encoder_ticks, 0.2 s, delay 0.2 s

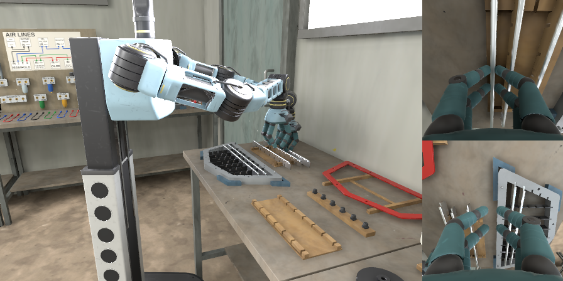R joints 66 -13 -68 53 -125 96 40, 490 105 129, 0 0 -100, -94 -34 0, 13, tips 19 -15 131, 19 14 131, -19 14 131, -19 -14 131. L joints 69 38 -85 53 -99 74 -144, 580 331 36, 0 1 -100, -94 -35 0, 4, tips 18 10 132, 19 -10 131, -19 -10 132, -19 10 132. Torso joints 740. Base. Camera 289 -970 467, -4 96 -29, 100 3 -2
2803,1895,1280,2649,621,3141,2497,13,19,-15,131,19,14,131,-19,14,131,-19,-14,131,2835,2476,1081,2653,918,2888,415,4,18,10,132,19,-10,131,-19,-10,132,-19,10,132,740,0,0,2048

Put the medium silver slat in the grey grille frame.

2803,1895,1280,2649,621,3141,2497,12,19,-14,131,19,14,131,-19,14,131,-19,-14,131,2840,2484,1082,2665,918,2895,420,0,18,-13,119,19,21,111,-19,23,110,-19,-21,111,740,0,0,2048
